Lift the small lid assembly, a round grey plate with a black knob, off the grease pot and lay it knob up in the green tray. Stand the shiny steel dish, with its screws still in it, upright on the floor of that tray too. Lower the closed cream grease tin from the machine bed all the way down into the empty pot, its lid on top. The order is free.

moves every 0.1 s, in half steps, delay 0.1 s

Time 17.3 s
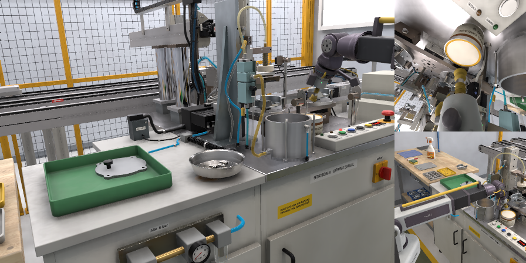C515 R592548517482588544470537412040e610507473

R502502506492508500500
R503506510485514500500
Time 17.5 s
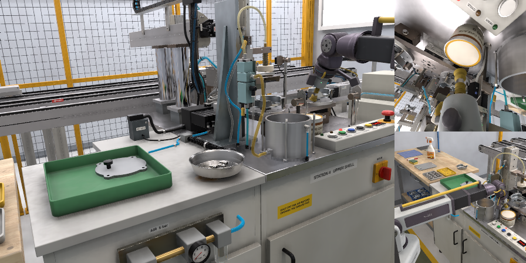C515 R592548518483589542468535412040e609507475

R504510514480518501500
R504512515475522500500
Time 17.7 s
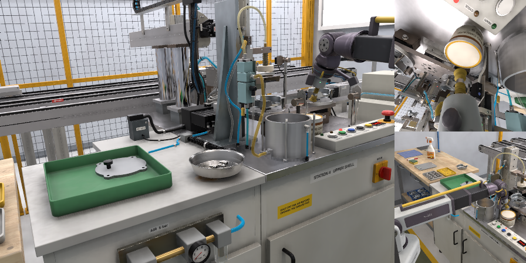C515 R592549518485591538463530412040e609507476

R505514517473526499500
R505518517472526497500
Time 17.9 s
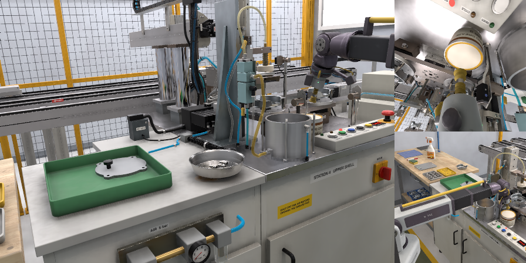C515 R593550521489595528454520414040e607507484

R503522518472526497500
R502524514474526497500
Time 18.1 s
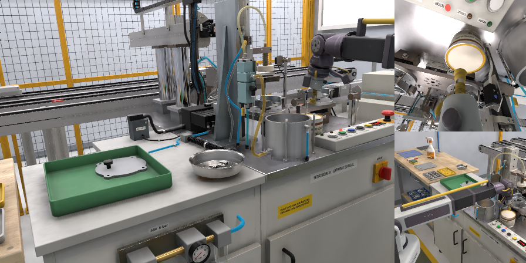C515 R593553523492598519446512417040e606507490

R499528513476526494500
R496532507478524494500
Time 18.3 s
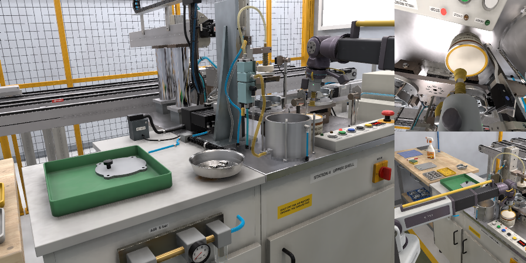C515 R593556524496599511438506422040e604509495

R492532502480522493460
R491528498486516495500
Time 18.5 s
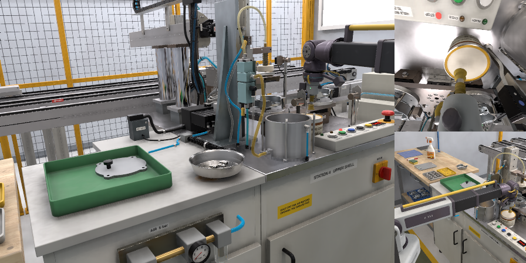C515 R593558524498600506433503425040e603511497

R493524498491508498500
R498522499496504499500
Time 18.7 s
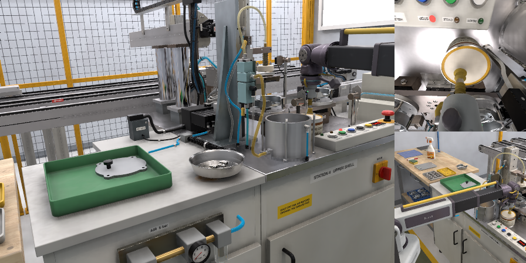C515 R592562524500600501430500429000e601514501

R500520500
hold
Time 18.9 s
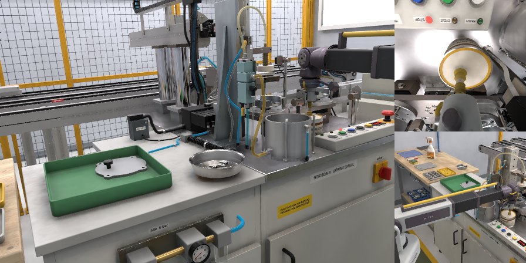C515 R592564524500600500429500430000e601515501

hold
R506488509
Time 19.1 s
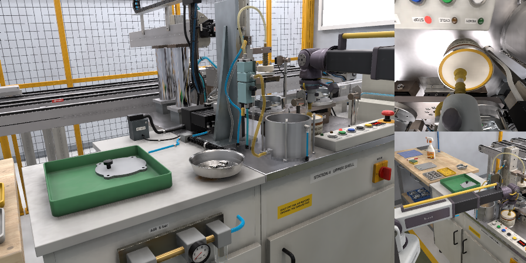C515 R592564524500600500429500430000e601516501

R513474517
R523456533
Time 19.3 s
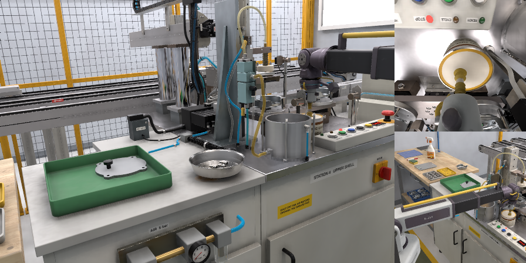C515 R593562526500600500429500430000e602515503

R528440542
R524430537
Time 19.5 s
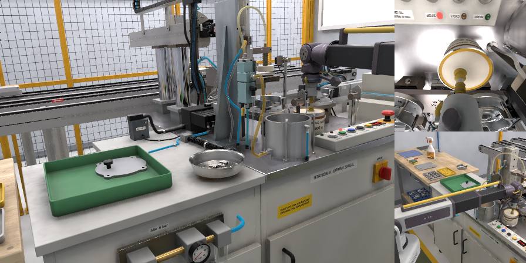C515 R595558529500600500429500430000e603513504

R514424521
R506438507
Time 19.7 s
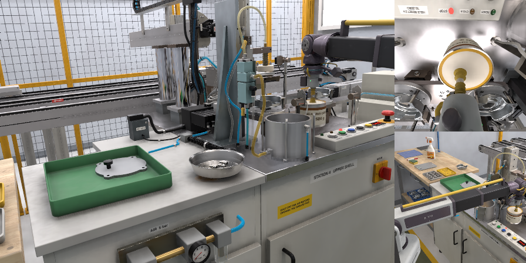C515 R598551533500600500429500430000e605506509

R503460503
R501480502
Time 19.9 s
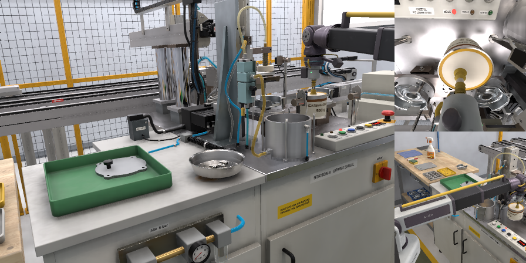C515 R598545533500600500429500430000e606501510

hold
hold
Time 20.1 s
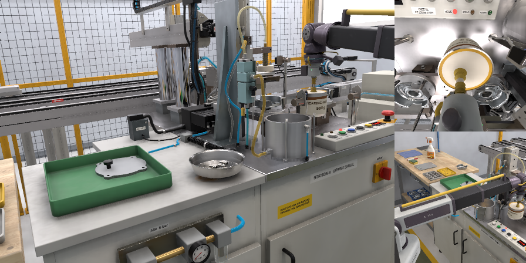C515 R598544534500600500429500430000e606499510

hold
R508484485
R518468468
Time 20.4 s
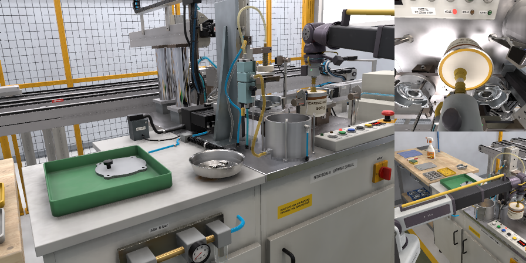C515 R598544534500600500429500430000e606499510

R532448448
R538438434
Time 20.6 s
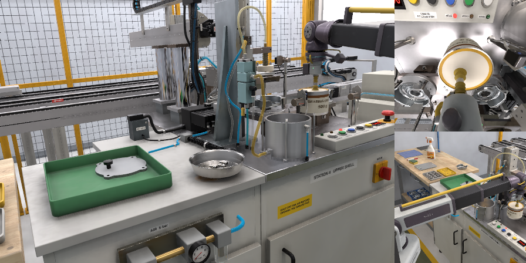C515 R600540529500600500429500430000e609494504

R537432424
R530430417
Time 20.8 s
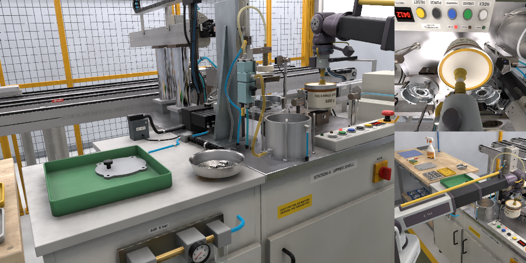C515 R604535524500600500429500430000e611491500

R508432413
R482440412
